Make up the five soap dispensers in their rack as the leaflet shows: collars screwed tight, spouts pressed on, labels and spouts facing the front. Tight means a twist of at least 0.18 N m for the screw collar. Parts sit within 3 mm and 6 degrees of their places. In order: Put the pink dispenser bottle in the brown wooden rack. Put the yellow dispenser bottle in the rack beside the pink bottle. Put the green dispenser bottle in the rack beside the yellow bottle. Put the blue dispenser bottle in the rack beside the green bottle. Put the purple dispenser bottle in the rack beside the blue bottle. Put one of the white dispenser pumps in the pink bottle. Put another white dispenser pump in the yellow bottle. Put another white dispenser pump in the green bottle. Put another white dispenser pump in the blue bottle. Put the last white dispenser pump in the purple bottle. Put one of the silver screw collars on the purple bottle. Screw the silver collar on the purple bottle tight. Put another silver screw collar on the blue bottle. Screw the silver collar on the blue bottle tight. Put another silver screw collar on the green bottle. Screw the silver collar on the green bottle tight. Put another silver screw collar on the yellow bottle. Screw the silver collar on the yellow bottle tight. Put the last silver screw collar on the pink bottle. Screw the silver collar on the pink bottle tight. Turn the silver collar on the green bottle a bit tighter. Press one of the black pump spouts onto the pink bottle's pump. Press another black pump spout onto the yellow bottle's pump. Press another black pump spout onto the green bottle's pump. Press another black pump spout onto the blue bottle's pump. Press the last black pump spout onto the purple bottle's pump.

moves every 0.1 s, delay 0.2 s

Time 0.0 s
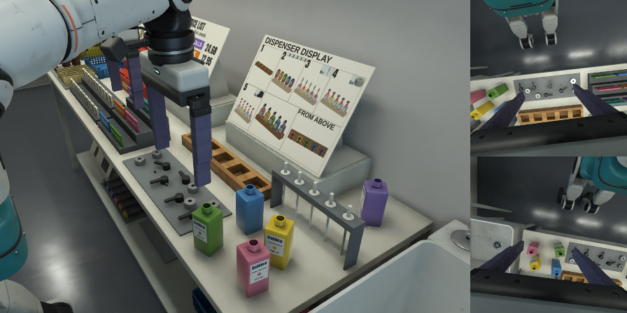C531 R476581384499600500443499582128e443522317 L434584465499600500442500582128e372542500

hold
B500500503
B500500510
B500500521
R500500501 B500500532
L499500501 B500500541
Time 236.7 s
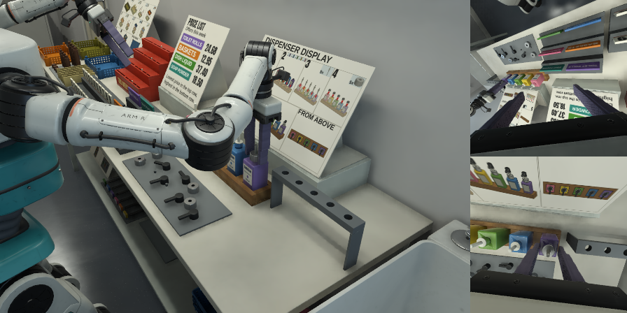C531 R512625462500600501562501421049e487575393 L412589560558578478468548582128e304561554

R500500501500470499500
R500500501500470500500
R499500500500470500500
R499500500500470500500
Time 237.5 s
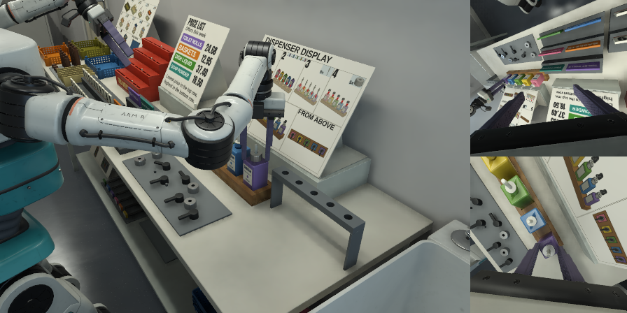C531 R512625462500600501600500502049e487574393 L412589560558578478468548582128e304561554

R501500500500477500500
R501500500500489500500
hold
hold
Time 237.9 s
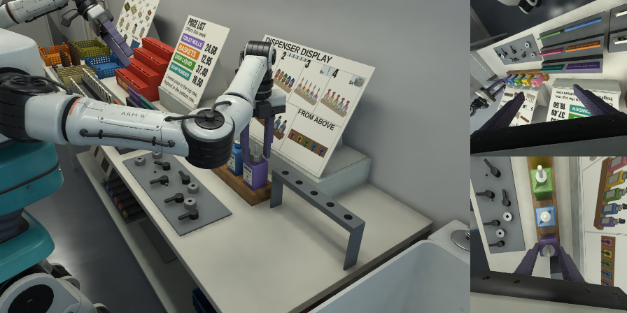C531 R513625462500600501594500535049e487574393 L412589560558578478468548582128e304561554

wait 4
R500500500500500500494
hold
hold
hold
R500500500500500500494
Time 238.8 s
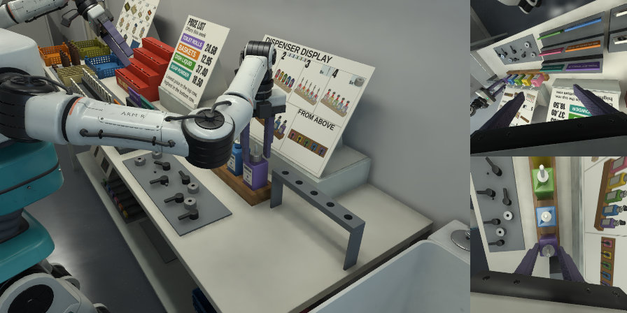C531 R512625462500600501594500535046e487574393 L412589560558578478468548582128e304561554

hold
R500500500500500500494
hold
R500500500500500500494
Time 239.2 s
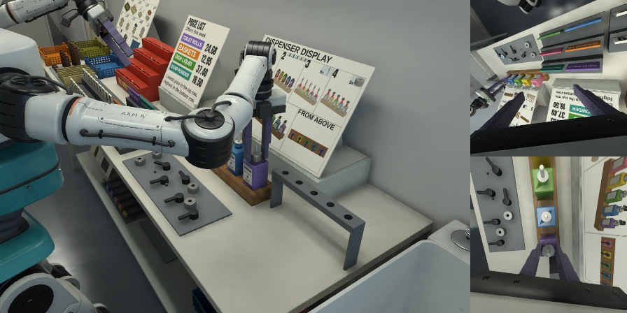C531 R512625462500600501594500535032e487574393 L412589560558578478468548582128e304561554

hold
hold
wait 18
R500500500500509500500
R500500500500525500500
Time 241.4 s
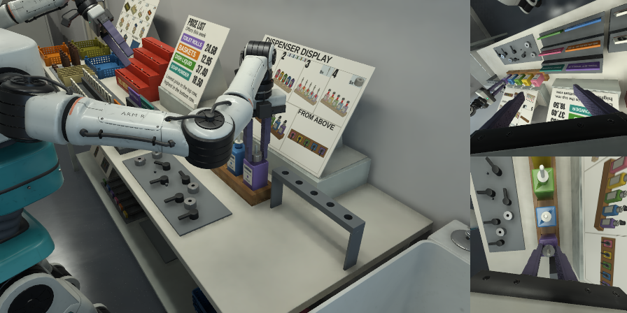C531 R512625462500600501594500535032e487574393 L412589560558578478468548582128e304561554

R500500499500535500500
R500500499500538500500
R500500500500539500500
R500500500500539500500
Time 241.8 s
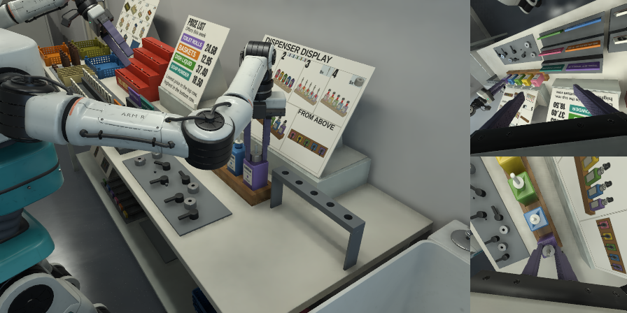C531 R512625462500600501599500488032e487575393 L412589560558578478468548582128e304561554

R500500500500539500500
R500500500500539501500
R500500500500538501500
R499500500499538500500
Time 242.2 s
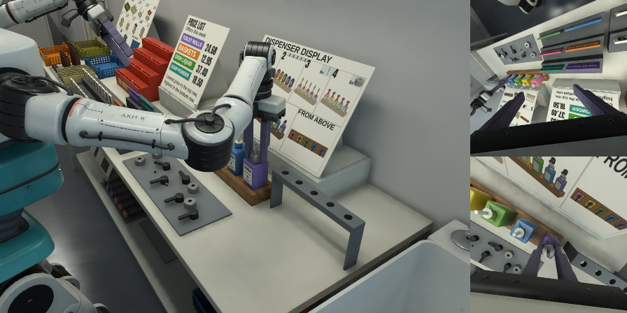C531 R512625462500600501575501434032e487575393 L412589560558578478468548582128e304561554

R499500500499539500500
R500500500500539501500
R500500500500539501500
R500500500500539500500
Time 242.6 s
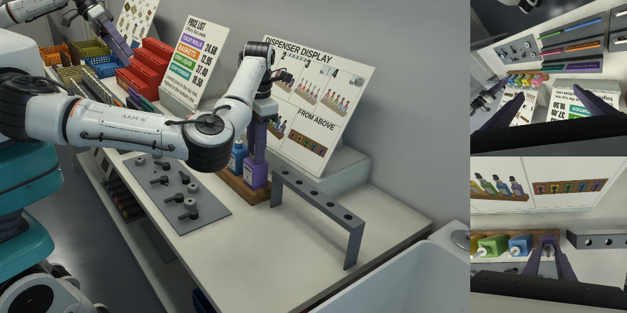C531 R512625462500600500525500403032e487576393 L412589560558578478468548582128e304561554

R500500500500539500500
R500500500500533500500
R500500500500497500500
hold
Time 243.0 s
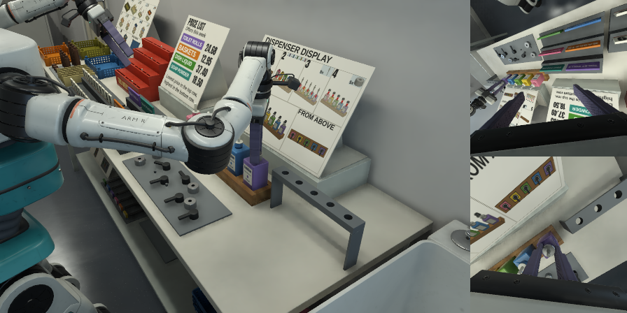C531 R511625462500600500470500405031e487577394 L412589560558578478468548582128e304561554

hold
hold
hold
R500500500500500500518
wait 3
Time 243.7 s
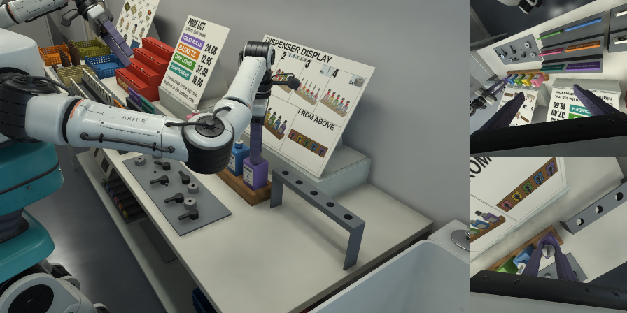C531 R511625462500600500483500401031e487577393 L412589560558578478468548582128e304561554

hold
hold
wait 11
R500500500500495500500
R500500500500483500500
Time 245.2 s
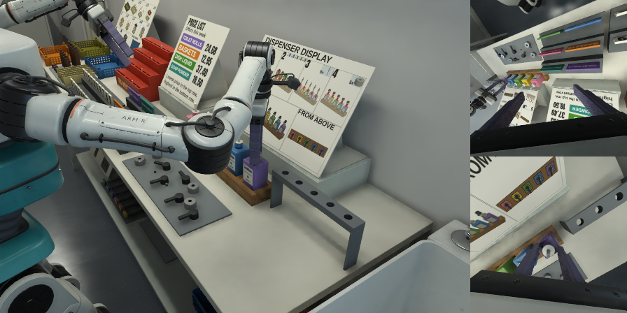C531 R511625462500600500483500401049e487577393 L412589560558578478468548582128e304561554

R500500500500474500500
R500500500500471500500
R500500500500470500500
R501500500500470500500
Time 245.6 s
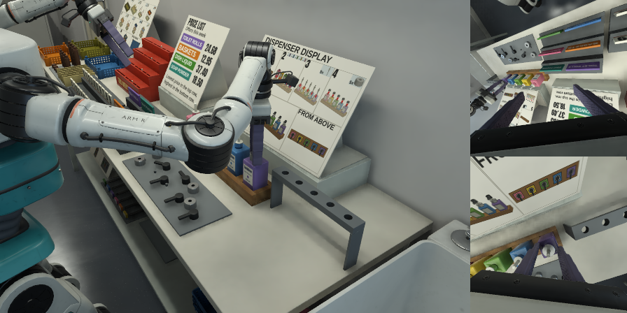C531 R511625462500600500518500402049e487577393 L412589560558578478468548582128e304561554

R501500500500470500500
R500500500500470499500
R500500500501470499500
R500500500501475500500
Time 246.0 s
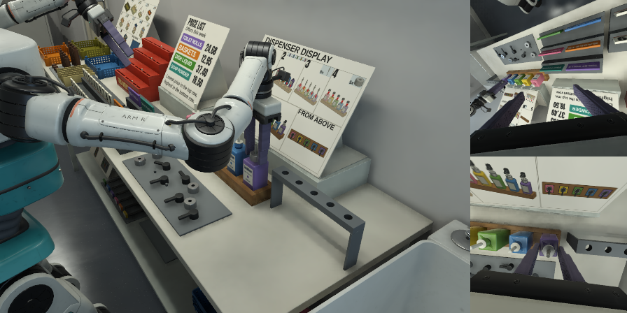C531 R512625462501600500560500420049e487576393 L412589560558578478468548582128e304561554

R500500500500487500500
hold
hold
hold
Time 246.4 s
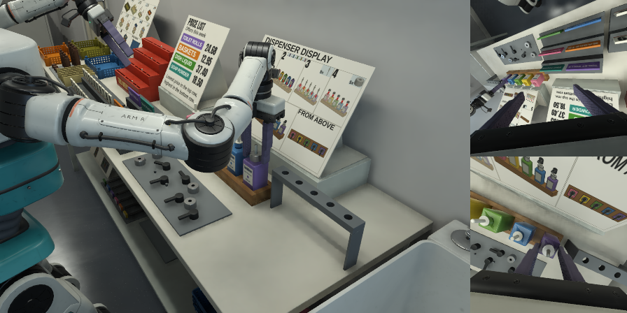C531 R512625462501600501577500436049e487576393 L412589560558578478468548582128e304561554

hold
hold
hold
R500500500500500500494
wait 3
R500500500500500500504
R500500500500500500504
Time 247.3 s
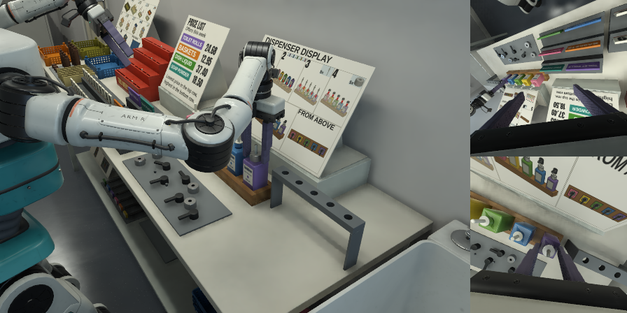C531 R512625462501600501577500436043e487576393 L412589560558578478468548582128e304561554

R500500500500500500504
R500500500500500500504
R500500500500500500504
R500500500500500500504
